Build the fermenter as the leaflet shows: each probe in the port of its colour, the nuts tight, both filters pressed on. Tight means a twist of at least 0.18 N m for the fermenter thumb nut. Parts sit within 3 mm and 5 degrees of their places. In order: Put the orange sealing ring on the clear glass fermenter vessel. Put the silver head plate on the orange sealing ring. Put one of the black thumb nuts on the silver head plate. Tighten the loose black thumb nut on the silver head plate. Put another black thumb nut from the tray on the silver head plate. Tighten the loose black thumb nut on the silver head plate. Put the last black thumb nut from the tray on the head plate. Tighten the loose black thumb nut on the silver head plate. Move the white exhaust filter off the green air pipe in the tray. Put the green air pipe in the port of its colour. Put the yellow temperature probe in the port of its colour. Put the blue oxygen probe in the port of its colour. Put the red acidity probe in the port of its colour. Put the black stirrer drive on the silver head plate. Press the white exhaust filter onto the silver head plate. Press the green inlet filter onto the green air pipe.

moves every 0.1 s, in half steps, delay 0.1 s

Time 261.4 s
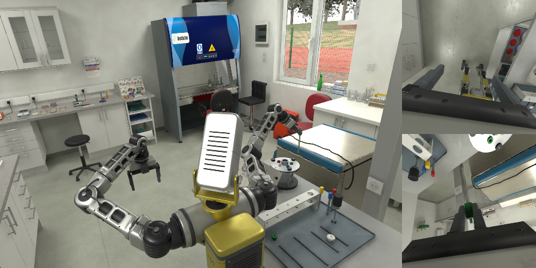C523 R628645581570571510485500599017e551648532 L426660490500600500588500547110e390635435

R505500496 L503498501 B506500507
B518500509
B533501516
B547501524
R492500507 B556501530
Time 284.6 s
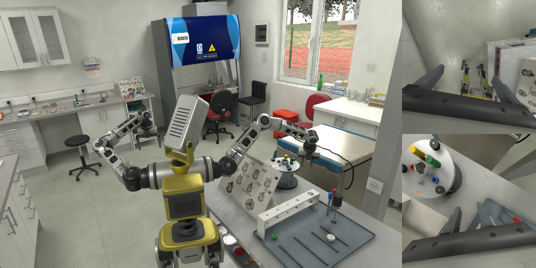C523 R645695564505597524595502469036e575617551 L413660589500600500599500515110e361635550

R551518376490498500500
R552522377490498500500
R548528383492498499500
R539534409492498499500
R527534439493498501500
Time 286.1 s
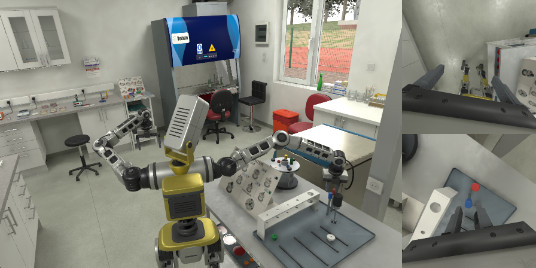C523 R660712527504599513596500471032e591634536 L413660589500600500599500515110e361635550

R504540507
R502528506
hold
R498504501
hold
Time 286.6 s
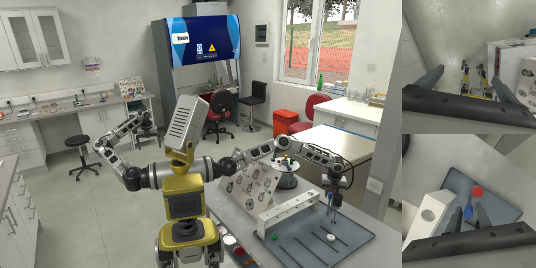C523 R660718528504599513596500471032e592638535 L413660589500600500599500515110e361635550

R500500500500500500469
hold
hold
hold
R500494500
R500482500
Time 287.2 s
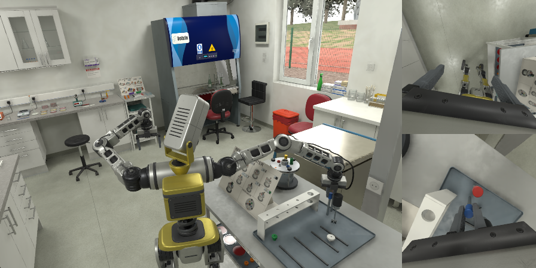C523 R660718528504599513596500471018e592638535 L413660589500600500599500515110e361635550

R498460501
R497434500
R498412501
R497402503
R498406504
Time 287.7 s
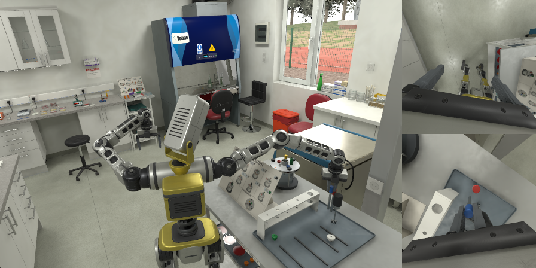C523 R660702528505599513596499471018e589630538 L413660589500600500599500515110e361635550

R498418501
R500444497
R500474497
R500496500
hold
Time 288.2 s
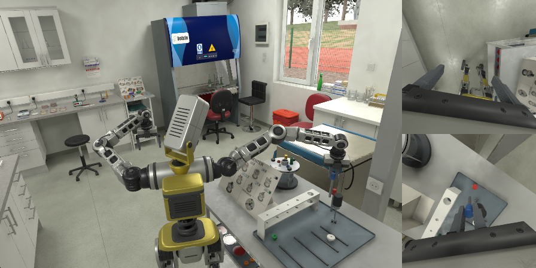C523 R660687528504599513596500471018e587626537 L413660589500600500599500515110e361635550

hold
R495484525500496500500
R489466553500492500500
R476448582500486497500
R463444597502482499500
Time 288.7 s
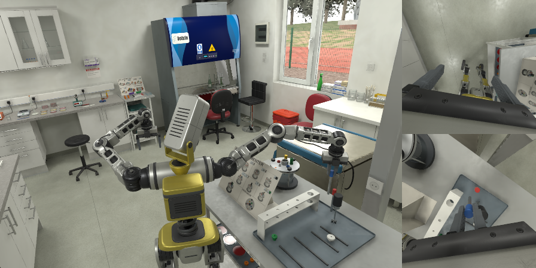C523 R658683536504599513597499475018e584622542 L413660589500600500599500515110e361635550

R454450605502478499500
R453460606502478499500
R454466608502476499500
R454472611502476499500
R451476613502474499500
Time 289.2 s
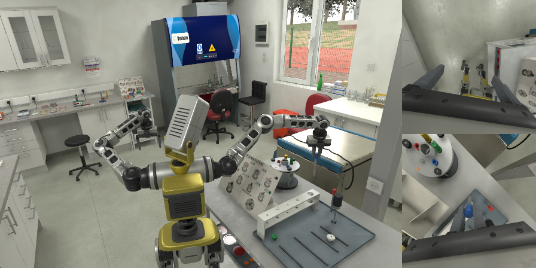C523 R646671564503599515600498495018e571616556 L413660589500600500599500515110e361635550

R446480614500472500500
R442490612498470501500
R442502609498470501500e473508533
R445518600498470504500
R450530585498472504500
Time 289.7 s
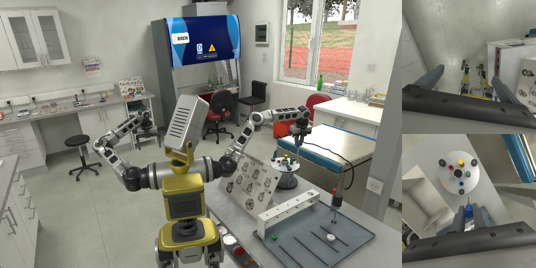C523 R632669594499599514598498522018e563618566 L413660589500600500599500515110e361635550

R469540551498480501500
R489542522
R498528501
R500512497
hold
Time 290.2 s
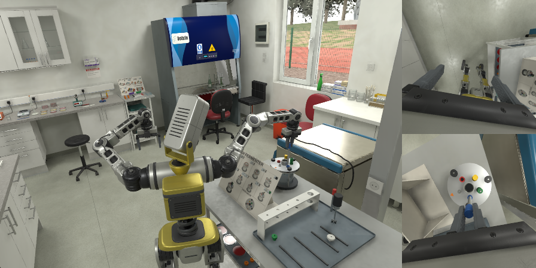C523 R626678603496599513595499533018e561622570 L413660589500600500599500515110e361635550

hold
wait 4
R502498499
hold
hold
hold
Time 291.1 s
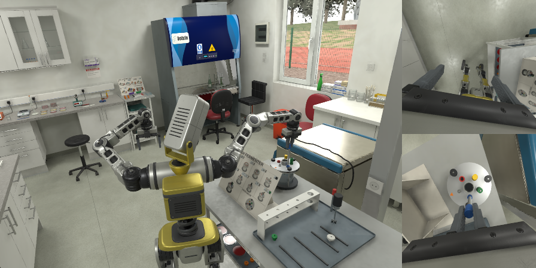C523 R627678603496599513595499533018e561622570 L413660589500600500599500515110e361635550

R500500497
R499502496
R499506496501500502500
R500510497
R500512497
R499512498
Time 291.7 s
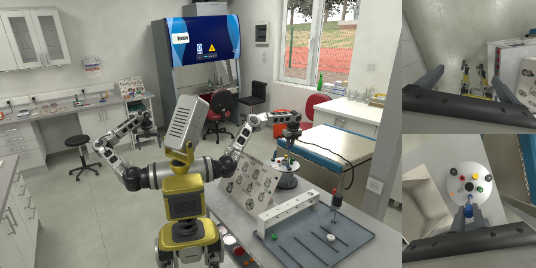C523 R627680602496599513595500533018e561622570 L413660589500600500599500515110e361635550

R498520501
R498534501
R499552498
R499560498
R499564498
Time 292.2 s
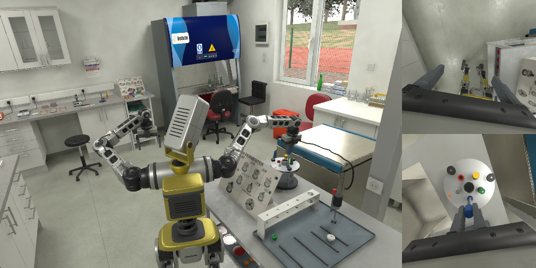C523 R626690602496599514595499533018e561625572 L413660589500600500599500515110e361635550

R499566498
R500564497
R500556497
R497540497
R497524497
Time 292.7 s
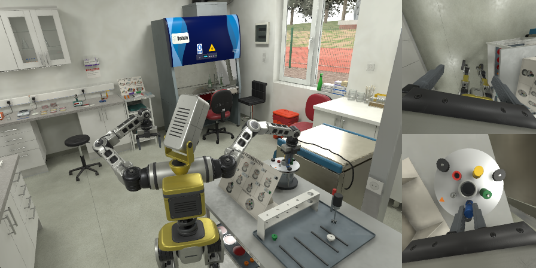C523 R626705602496599514595499533018e562632574 L413660589500600500599500515110e361635550

R497518497e506504498
R500516497
R500510497
hold
hold
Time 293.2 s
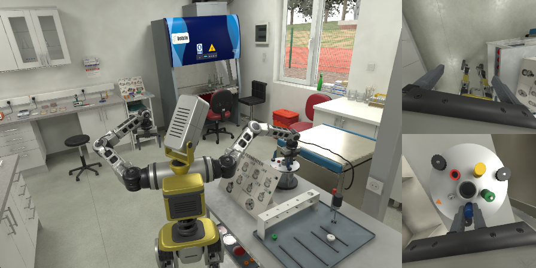C523 R627709602496599514594499533018e563633574 L413660589500600500599500515110e361635550

R497500497498500501515
R497500497498500501510
hold
hold
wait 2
R502470496
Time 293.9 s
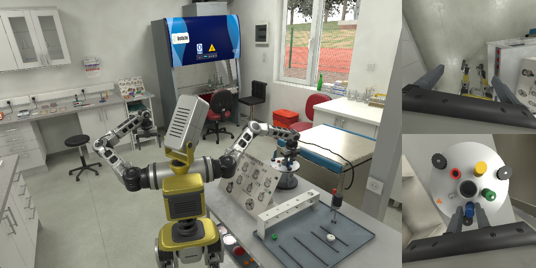C523 R626709601495599513595500533028e563633574 L413660589500600500599500515110e361635550

R504440489500502500500
R513430466502518499504
R527440442503534500500
R544462418506544501500
R556484397506548501500
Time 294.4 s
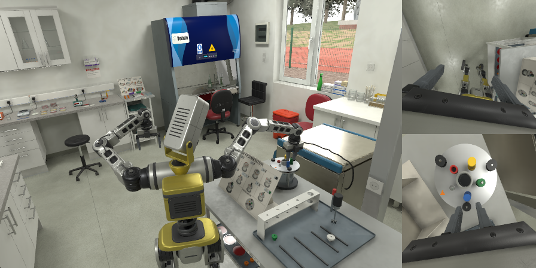C523 R630695593498599515599499517032e563624570 L413660589500600500599500515110e361635550

R559498389506548501500
R559502389504546499500
R558504391506546498503
R559504392506546498500
R562510392506546498497e549510449
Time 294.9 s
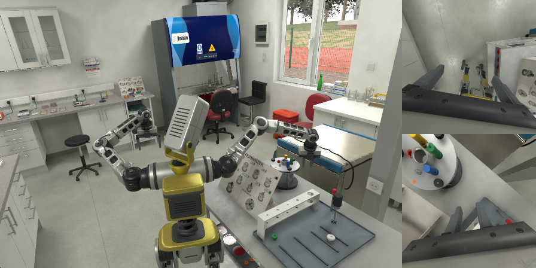C523 R646694564506598520596499473035e574624559 L413660589500600500599500515110e361635550

R565516393506546498500e552518444
R567522396506546498500
R566526404505548496500
R554536427503542497500
R539542453503534497500
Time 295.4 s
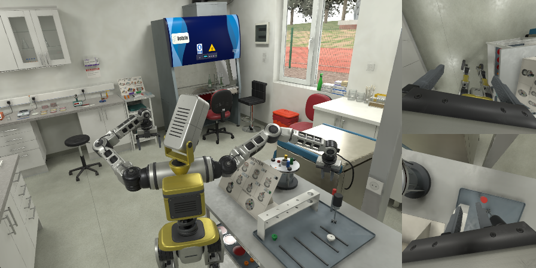C523 R663700536517597520576500436032e587632545 L413660589500600500599500515110e361635550

R522528477500520497500
R508510494
hold
hold
R502522506502498499500
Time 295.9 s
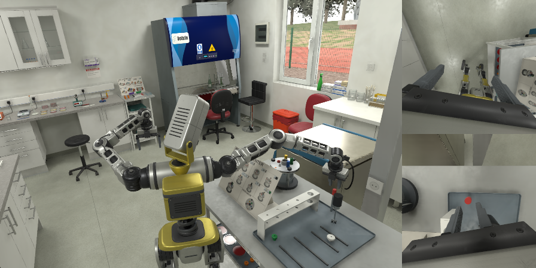C523 R666704532520596518568500427032e588635543 L413660589500600500599500515110e361635550

R507542512
R509552511
R509546511
R506536508
R505522506
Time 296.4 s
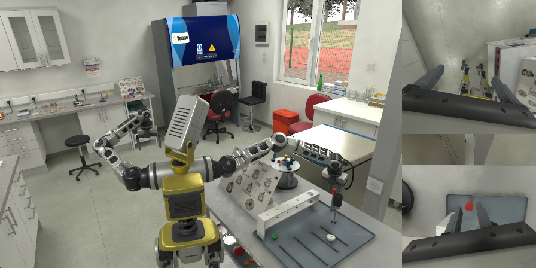C523 R668715535520596519569500427032e591640541 L413660589500600500599500515110e361635550

R503512503
hold
hold
R500498500500500500468
hold
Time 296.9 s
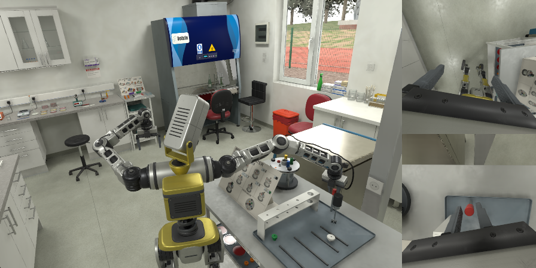C523 R669717535520596519569500427032e591641540 L413660589500600500599500515110e361635550

R501500502
hold
R500498500
R500492497
R502482499
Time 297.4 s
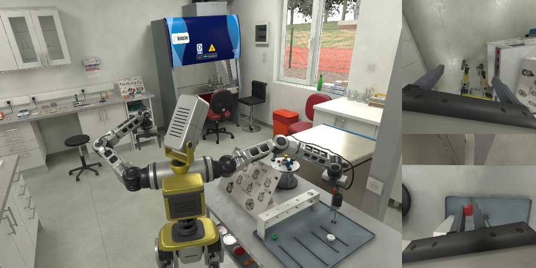C523 R669717535520596519569500427017e591641540 L413660589500600500599500515110e361635550

R500462500
R498444501
R498438501
R500446500
R500468497
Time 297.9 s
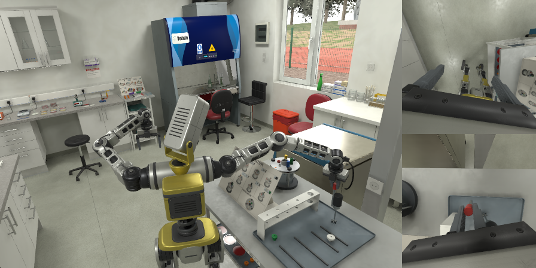C523 R669705535521596519569500427017e589636542 L413660589500600500599500515110e361635550

R500488500
hold
hold
R487484521500496500500
R473466546500492500500
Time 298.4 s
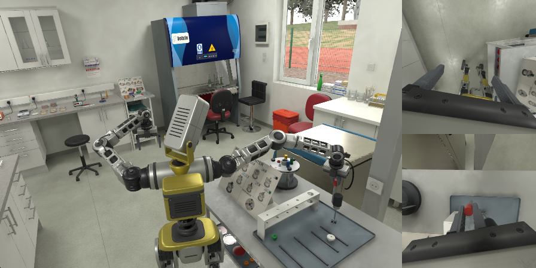C523 R669702536520596519569500427017e588635544 L413660589500600500599500515110e361635550

R458446568500486500500
R451436579500482500500
R447430587502478499500
R444430590502474499500
R444432590502472499500
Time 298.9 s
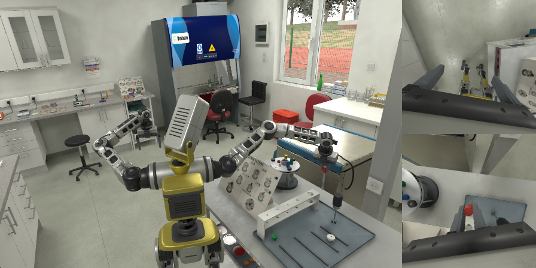C523 R657687555518596523579499439017e575622557 L413660589500600500599500515110e361635550

R446436588502470499500
R446442591502466499500e454466522
R441446595500464500500e454470520
R438450598500464500500
R439456599500462500500
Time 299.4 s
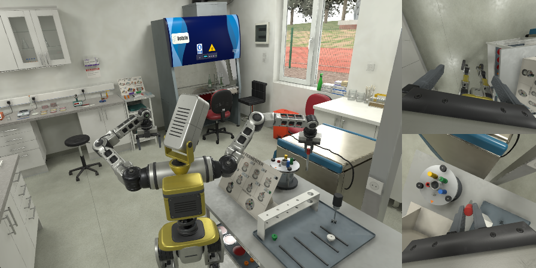C523 R642671580512595528594499465017e562614564 L413660589500600500599500515110e361635550

R439466602500458500500
R437476603500456500500
R434492606498452501500
R434510603497450503500
R443534588497450503500
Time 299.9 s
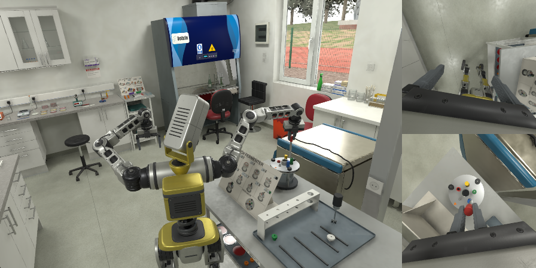C523 R625665607500596529600499505017e557617570 L413660589500600500599500515110e361635550

R452552568498454501500
R471556537500470503500
R489546515500488500500
R498528501500496500500
R500512500
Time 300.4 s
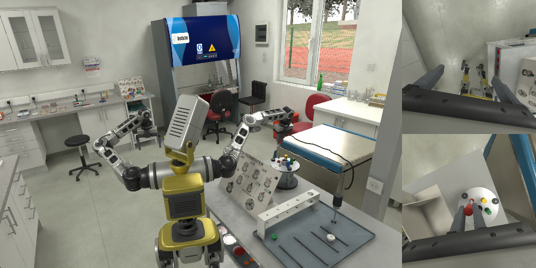C523 R616677620491596526594500533017e556624574 L413660589500600500599500515110e361635550

hold
hold
hold
R504500499
R506502498501502502500
R505506496
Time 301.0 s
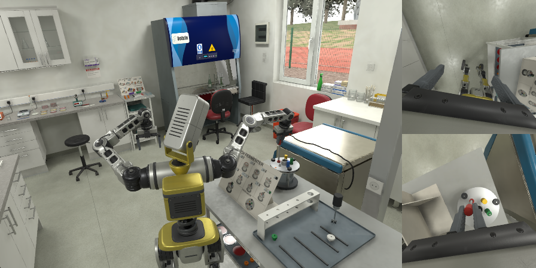C523 R617678620491596526594500533017e557624574 L413660589500600500599500515110e361635550

R502508499
R500510500
R500512500
R502522499
R502534499
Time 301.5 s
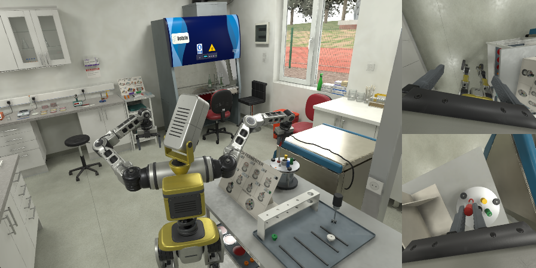C523 R617680619490596526595501533017e557625574 L413660589500600500599500515110e361635550

R502550499
R502560499
R502564499
R500566500
R502564499e505522506
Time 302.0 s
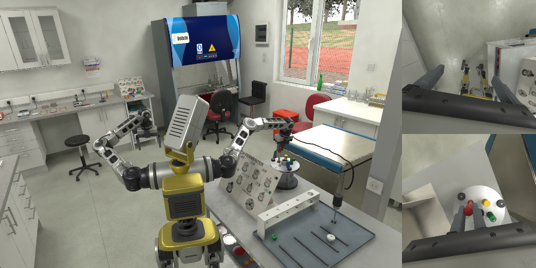C523 R617695619490596527595501533017e557632577 L413660589500600500599500515110e361635550

R502558499
R502542499
R502526499
R502516499
R502514499
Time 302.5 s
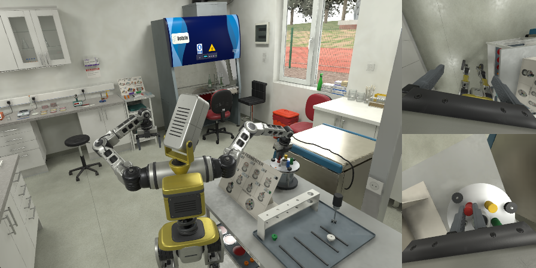C523 R617707619490596527595501533017e558636578 L413660589500600500599500515110e361635550

R502510499
hold
hold
R502502499500500500514
R502502499500500500511
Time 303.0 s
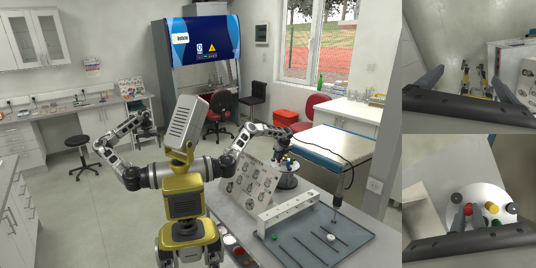C523 R617708619490596527595501532031e558636578 L413660589500600500599500515110e361635550

hold
hold
hold
hold
hold
R503472495
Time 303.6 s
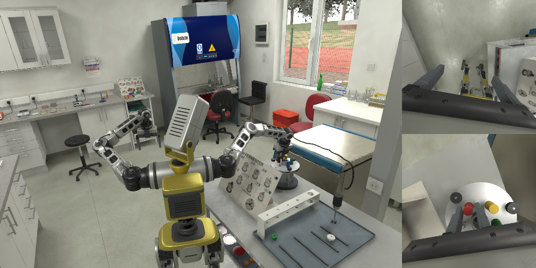C523 R617708619490596527595501533028e558636578 L413660589500600500599500515110e361635550

R506444485500500500504
R513430466502510499500
R522432445502520499505
R536448424502528499500
R543468405503532500500
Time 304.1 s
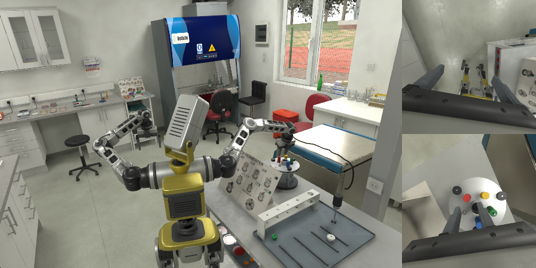C523 R621693610494596528597500523037e557625574 L413660589500600500599500515110e361635550

R549486393504534499500
R549492390504532499505
R548496391503530500500
R548498391503530500500e536486462
R549500390503530500500
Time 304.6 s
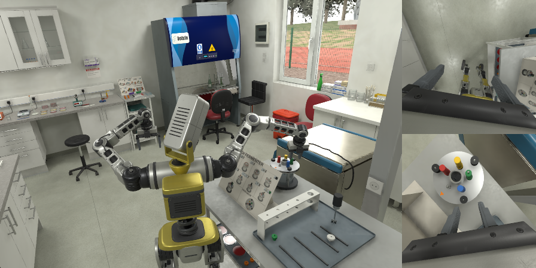C523 R634690582503595533600499494042e563619566 L413660589500600500599500515110e361635550

R547500387500528500504
R542500388500528500500
R539498387498530501500
R541498386498530501500
R544500386498530501505
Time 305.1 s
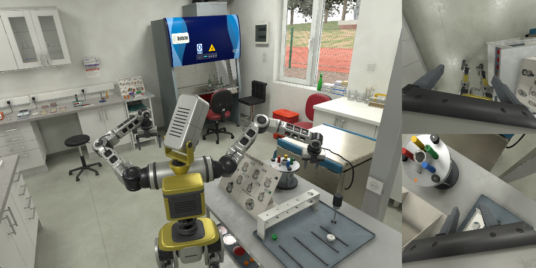C523 R645690552511594531595500467046e574620556 L413660589500600500599500515110e361635550

R544504386497532503500
R544506386495534504504
R541512386494536502500
R536522390496538501500
R530534416496536501500
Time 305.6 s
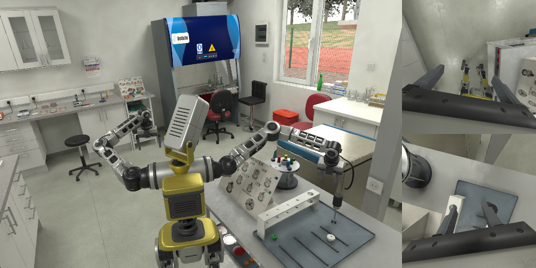C523 R656692521517596524580501440055e586628542 L413660589500600500599500515110e361635550

R521540447497530500500
R511526475497518500500
hold
hold
hold
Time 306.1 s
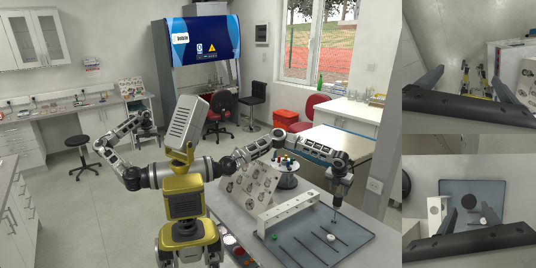C523 R660698511520596519568500427055e589632539 L413660589500600500599500515110e361635550

hold
R505522503
R509544505
R512554508
R509548511
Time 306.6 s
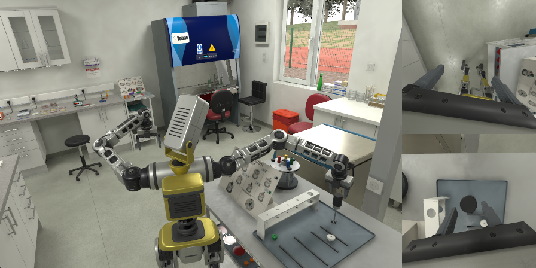C523 R662705512520596519568500427055e590635538 L413660589500600500599500515110e361635550

R505536509
R504524505
R504512502
R501504502
hold
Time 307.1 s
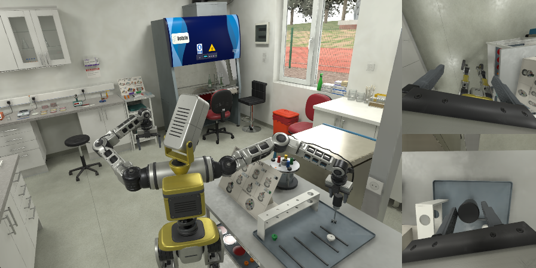C523 R663711514520596519568500427055e591637537 L413660589500600500599500515110e361635550

R500500500500500500460
R500500500500500500460
R500500500500500500460
R500500500500500500490
R500498500500500500490
R500488500500500500490
R499474498
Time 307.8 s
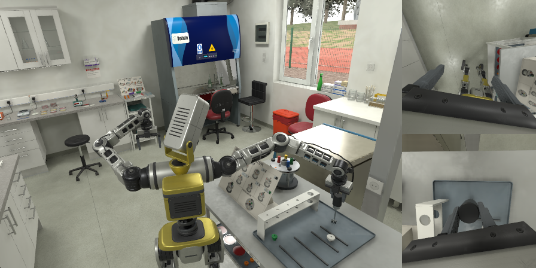C523 R663711514520596519568500427041e591637537 L413660589500600500599500515110e361635550

R500450500
R500432500
R500426500
R500434500
R500462500
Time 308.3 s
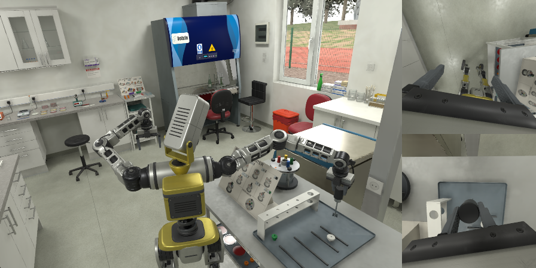C523 R663696514520596519568500427041e589633539 L413660589500600500599500515110e361635550

R501486502
hold
hold
R503486529
R504470561500498500500
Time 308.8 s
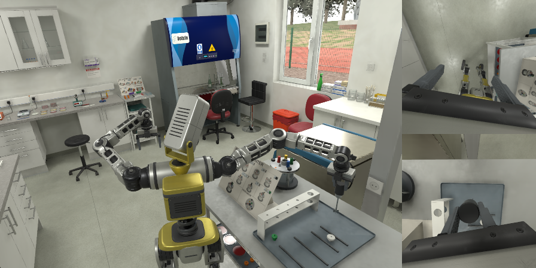C523 R663693514520596519568500427041e589632540 L413660589500600500599500515110e361635550

R497454591500492500500
R487448604500486500500
R476442613502482499500
R469442613501480502500
R461446613501478502500
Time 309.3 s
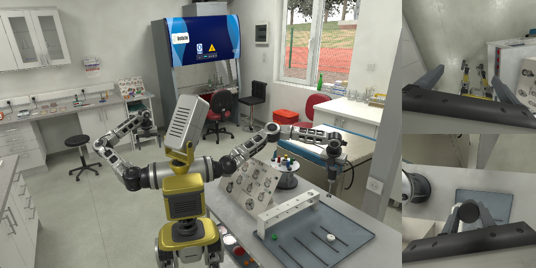C523 R660681540518596521576500435041e580625551 L413660589500600500599500515110e361635550

R454448611501476502500
R450448609500476500500
R448448607500476500500
R447452606501474502500
R447454603501474502500
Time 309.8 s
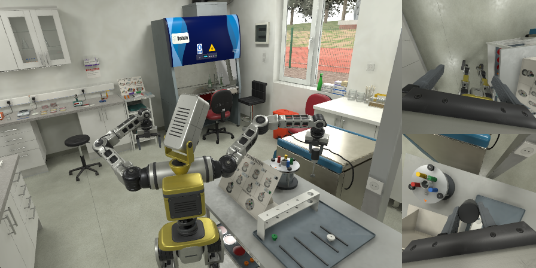C523 R648667569513596524588500452041e568619562 L413660589500600500599500515110e361635550

R446458604500474500500
R441462608500474500500
R439466612502474499500
R442472609502476499500
R448492600500482500500
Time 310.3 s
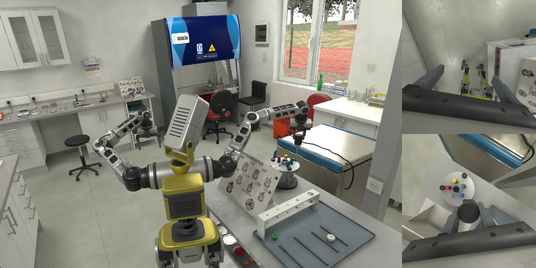C523 R633658598507596527597500475041e559618569 L413660589500600500599500515110e361635550

R455516584500490500500
R472536551
R490542519e484510516
R500530500e492504506
R502512496e497500503
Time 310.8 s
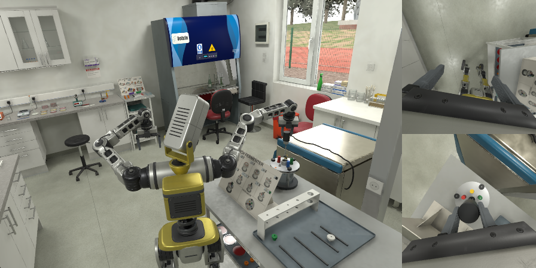C523 R625665613505596527598500481041e555622574 L413660590500600500599500515110e361635550

Re498500501
hold
hold
hold
R502508499
R502518499499500498500
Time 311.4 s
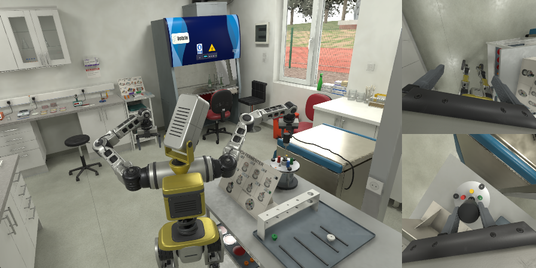C523 R625666613505596527598500481041e555622574 L413660589500600500599500515110e361635550

R502520499
R500516500
R500524500
R500540500
R500554500
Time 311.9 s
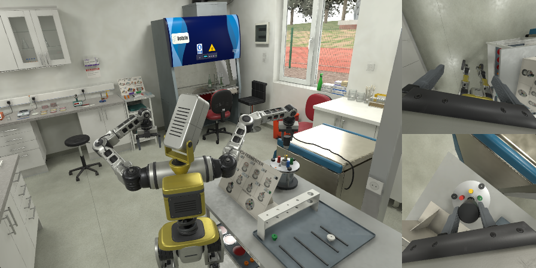C523 R625672612506596526598500481041e554625576 L413660589500600500599500515110e361635550

R500562500
R500564500
R500564500
R500562500
R500556500
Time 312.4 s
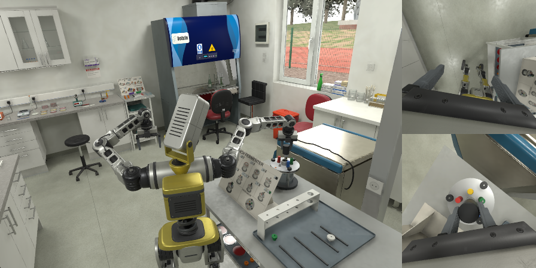C523 R626689613506596526598500481041e553633580 L413660589500600500599500515110e361635550

R499540498
R500526497
R502520499
R500514497
hold
